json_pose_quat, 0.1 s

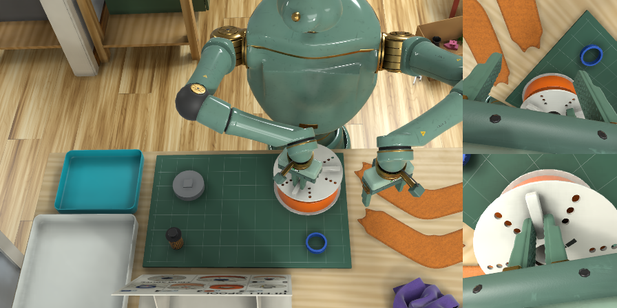R 426 -13 109, 1 -1 -100, -39 -92 0, 11. L 519 199 242, 0 0 -100, 51 -86 0, 85. Base. Camera 1274 23 1571, -53 -14 -83, -12 99 -9
{"right": {"position": [0.426, -0.013, 0.109], "rotation": [0.002, 0.980, -0.200, 0.003], "gripper": 0.011}, "left": {"position": [0.519, 0.199, 0.242], "rotation": [0.001, 0.964, 0.266, -0.002], "gripper": 0.085}, "base": [0.000, 0.000, 0.000]}

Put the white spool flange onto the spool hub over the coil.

{"right": {"position": [0.425, -0.013, 0.109], "rotation": [0.003, 0.976, -0.218, 0.003], "gripper": 0.000}}
